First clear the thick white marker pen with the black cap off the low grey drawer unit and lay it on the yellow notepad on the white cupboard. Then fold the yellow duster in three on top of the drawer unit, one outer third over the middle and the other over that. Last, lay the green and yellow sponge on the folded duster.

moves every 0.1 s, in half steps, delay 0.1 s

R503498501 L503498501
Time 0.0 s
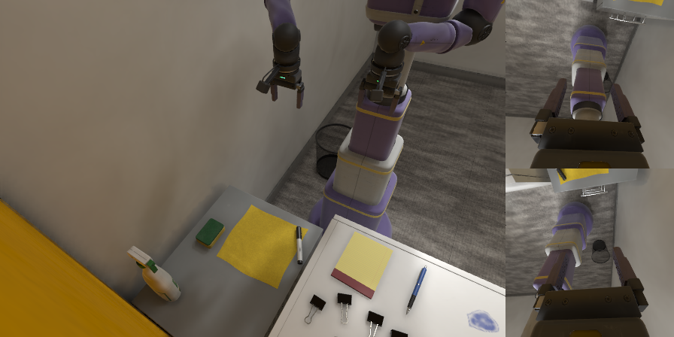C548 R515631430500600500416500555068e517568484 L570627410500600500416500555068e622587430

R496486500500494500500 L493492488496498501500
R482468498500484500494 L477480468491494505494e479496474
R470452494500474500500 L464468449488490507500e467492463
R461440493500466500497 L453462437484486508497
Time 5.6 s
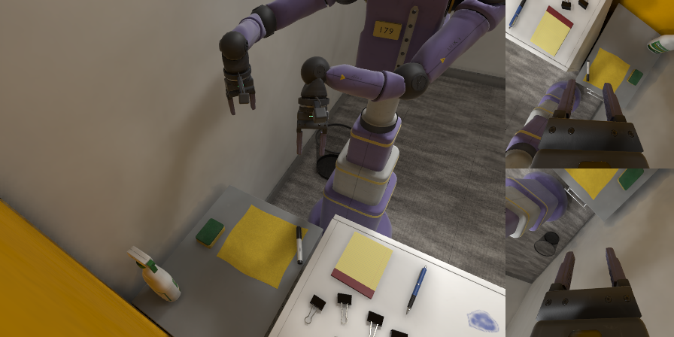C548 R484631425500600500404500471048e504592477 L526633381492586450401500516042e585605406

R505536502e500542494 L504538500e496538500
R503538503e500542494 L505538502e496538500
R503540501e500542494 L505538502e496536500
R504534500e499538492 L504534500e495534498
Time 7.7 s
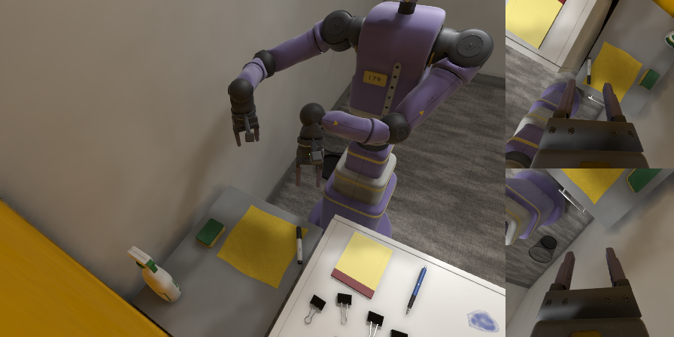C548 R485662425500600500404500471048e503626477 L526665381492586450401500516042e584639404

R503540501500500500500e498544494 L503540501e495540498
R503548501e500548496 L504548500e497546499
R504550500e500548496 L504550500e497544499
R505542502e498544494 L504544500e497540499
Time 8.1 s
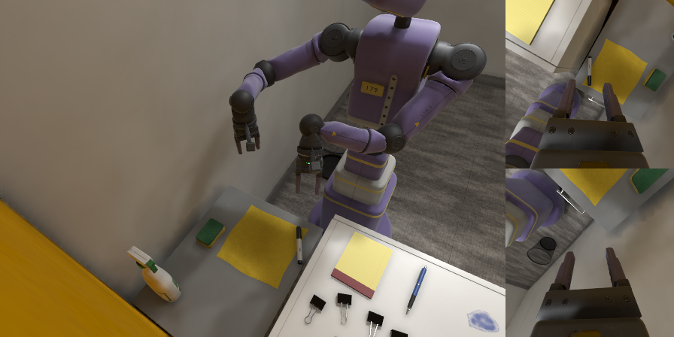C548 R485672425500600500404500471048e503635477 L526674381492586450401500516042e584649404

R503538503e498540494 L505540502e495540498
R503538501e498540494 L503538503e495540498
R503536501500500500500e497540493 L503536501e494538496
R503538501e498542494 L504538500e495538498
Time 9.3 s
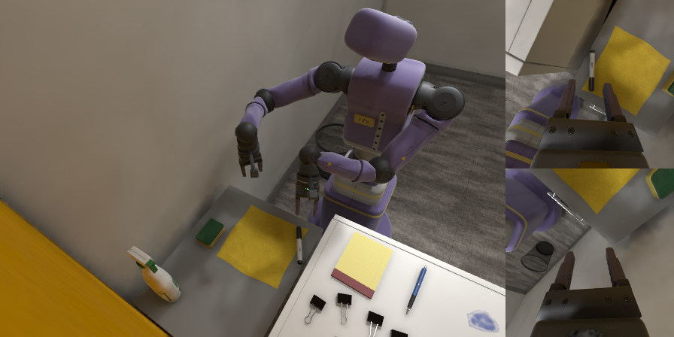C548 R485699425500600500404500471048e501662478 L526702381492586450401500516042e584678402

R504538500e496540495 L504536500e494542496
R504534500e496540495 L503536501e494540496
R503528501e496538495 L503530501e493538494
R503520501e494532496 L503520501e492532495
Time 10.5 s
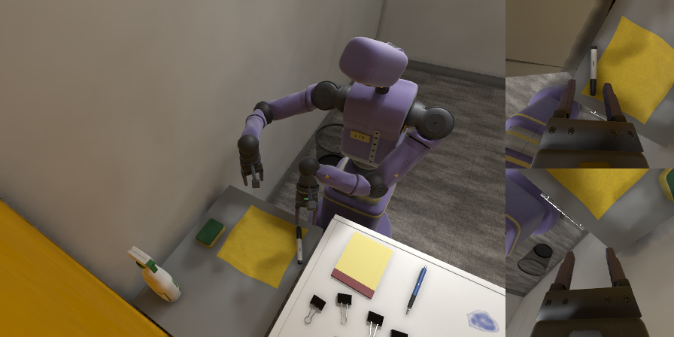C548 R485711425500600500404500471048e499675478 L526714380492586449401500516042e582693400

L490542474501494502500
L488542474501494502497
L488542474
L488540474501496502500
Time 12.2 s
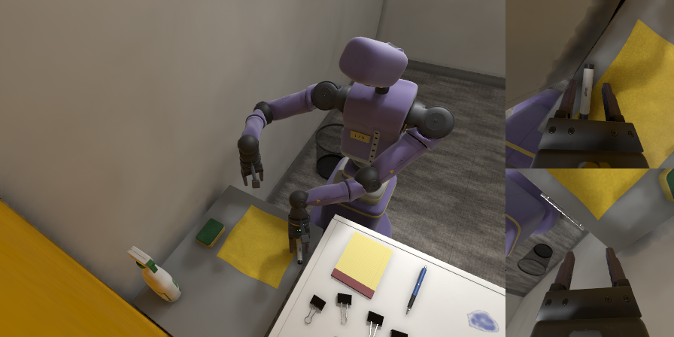C548 R485711425500600500404500471048e499675478 L520738368496586450400500507039e577687402

L505516502e485472495
L509506496e492482496
Le496492500
hold
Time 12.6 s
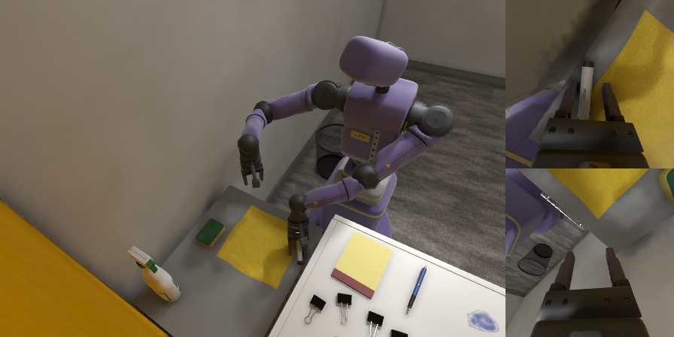C548 R485711425500600500404500471048e499675478 L519742368495586449400499508039e574683402

hold
L510502498501500497495
L511500500
L511496500501498497461
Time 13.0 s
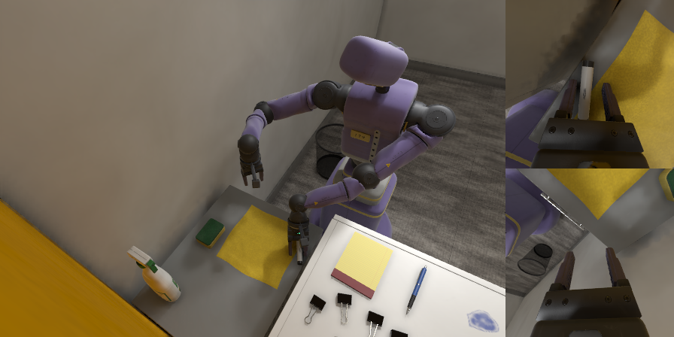C548 R485711425500600500404500471048e499675478 L519742368495586450400499508039e574683402

hold
L510496503500500500500
hold
L510494503
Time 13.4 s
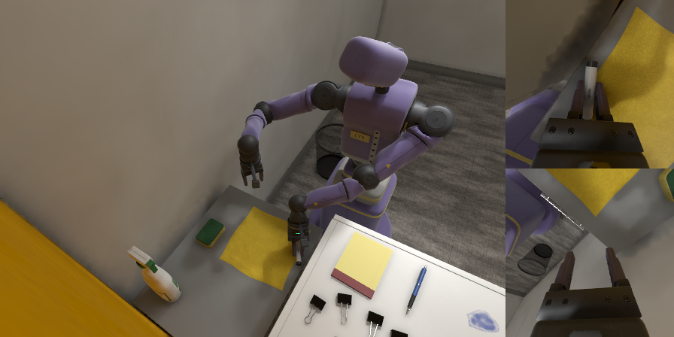C548 R485711425500600500404500471048e499675478 L519742367496587450400500507016e575683401

L507484502
L505470502
L504448505
L503428507
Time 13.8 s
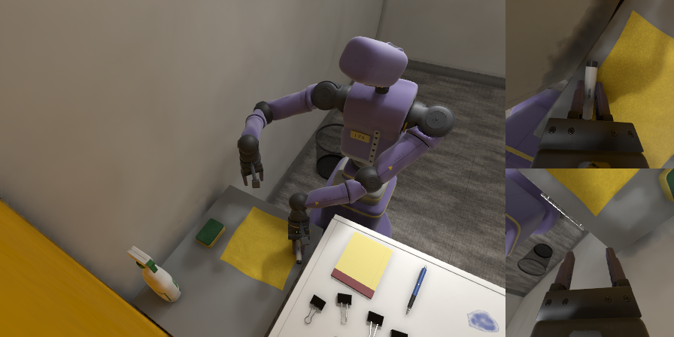C548 R485711425500600500404500471048e499675478 L520739368496587450400500507016e576684399

L503420507
L503424507
L502446506
L503472501
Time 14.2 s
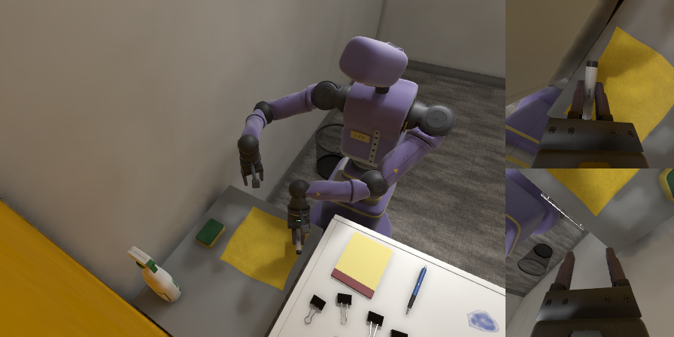C548 R485711425500600500404500471048e499675478 L519722369496587450400499507016e578683394

L504486500
hold
hold
hold
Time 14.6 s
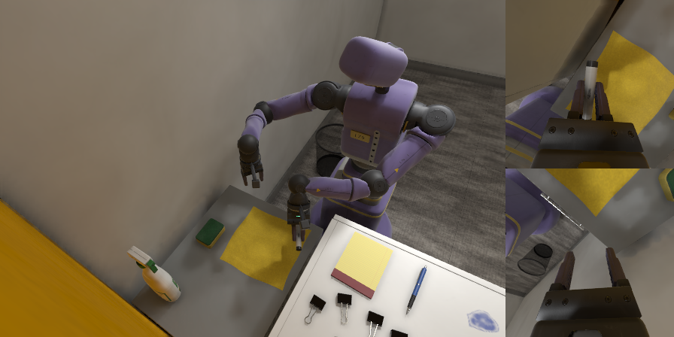C548 R485711425500600500404500471048e499675478 L519719369496587450400500507016e578681393

L494474502500510500500
L487446500500518500500
L493424492500520500500
L500410483499522498500
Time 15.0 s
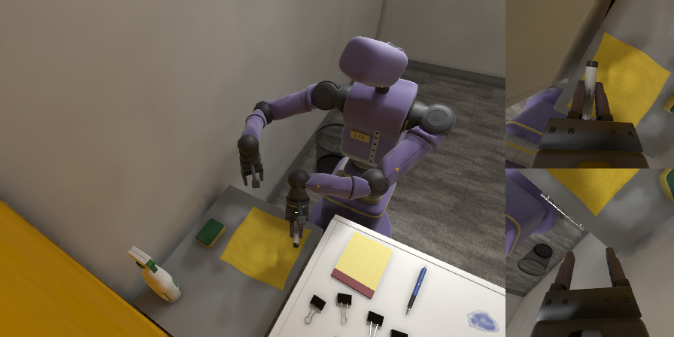C548 R485711425500600500404500471048e499675478 L517711369492587451401500516016e577679392

L507404474500520500500
L515404467498518501500
L524408461498518501500
L532416456500518500500e521454460
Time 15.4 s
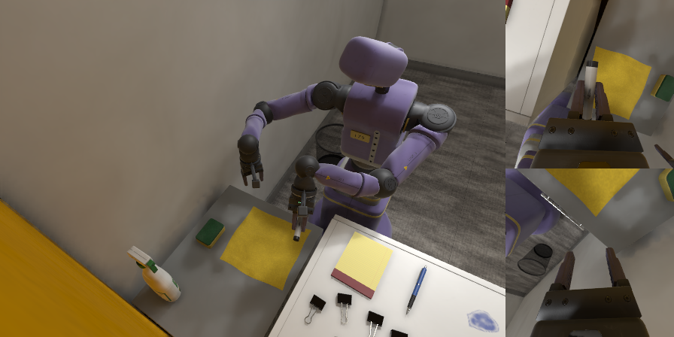C548 R485711425500600500404500471048e499675478 L519690363484586452405500531016e578671385

L542424448500518500500
L551434442500518500500
L560454439500518500500
L569472438498518501500
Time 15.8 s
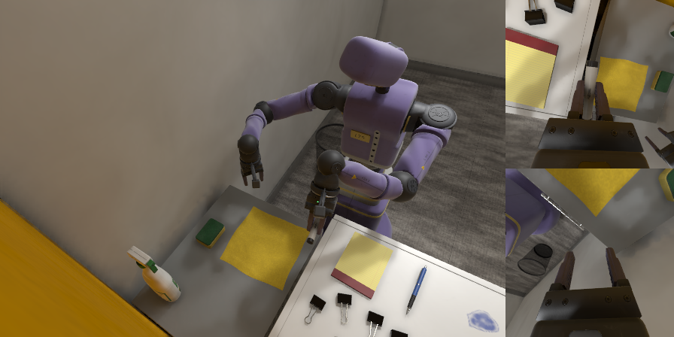C548 R485711425500600500404500471048e499675478 L528675350477587456411499545016e586663376

L575494438498516501500
L576512441500514500500
L567522451499512498500
L552524463499508498500
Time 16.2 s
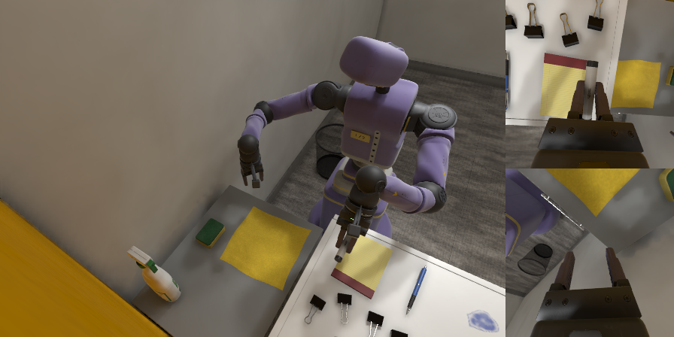C548 R485711425500600500404500471048e499675478 L544675337471586458417499556016e600666368

L536520478500504500500
L525514486500502500500
L515506494
hold
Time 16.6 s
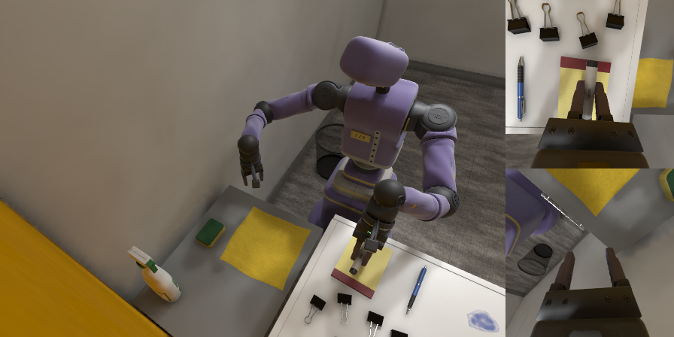C548 R485711425500600500404500471048e499675478 L551679332470586459419500559016e609669366

L503500501
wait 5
L501498502
hold
hold
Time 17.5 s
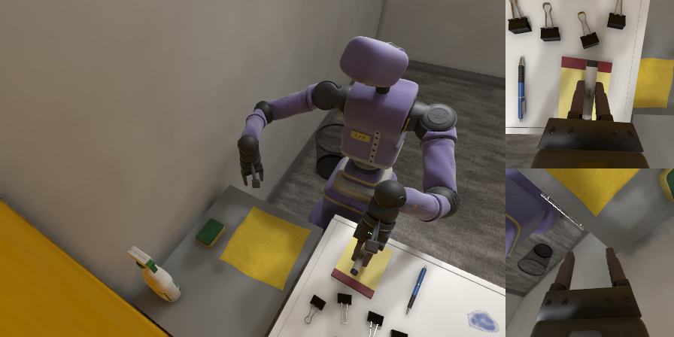C548 R485711425500600500404500471048e499675478 L551679332471586459419500559016e609669366

hold
L506524500
L510548498501502502500
L508546499
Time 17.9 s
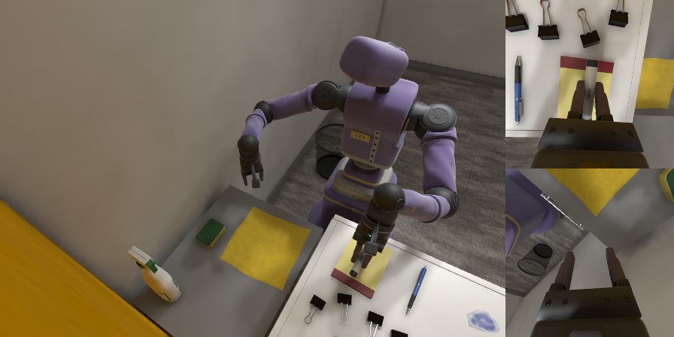C548 R485711425500600500404500471048e499675478 L551683332470586459419500559016e609671366

L504532500
L503520501
L503512503500500500520
L503506503
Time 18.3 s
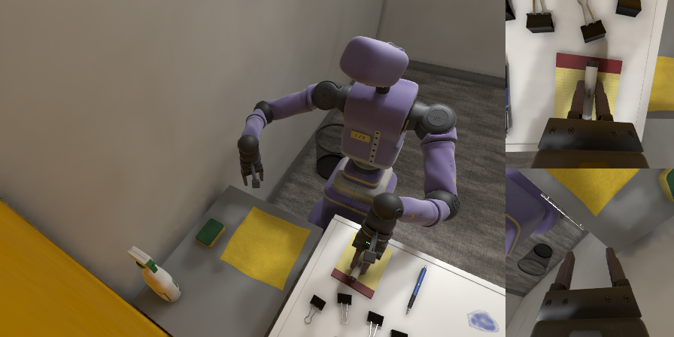C548 R485711425500600500404500471048e499675478 L552690331470586460419499559016e612676368

hold
hold
L503496501
L503486501
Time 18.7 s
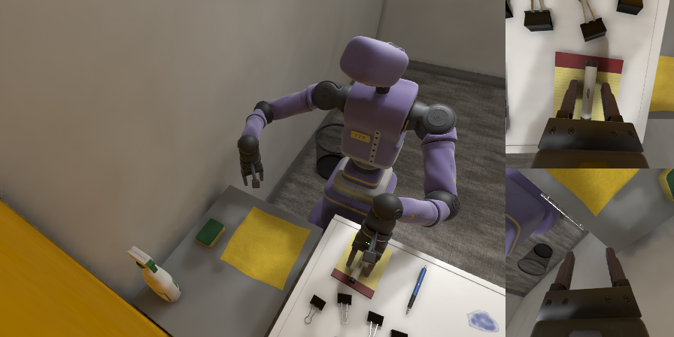C548 R485711425500600500404500471048e499675478 L552690331470586460419499559036e612676368

L503470501
L503450501
L503434501
L504430500
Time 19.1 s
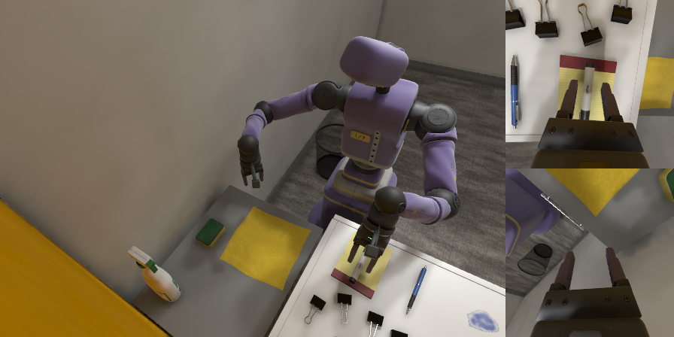C548 R485711425500600500404500471048e499675478 L552682331470586460419499559036e611673367

L504436500
L503460501
hold
L503498501
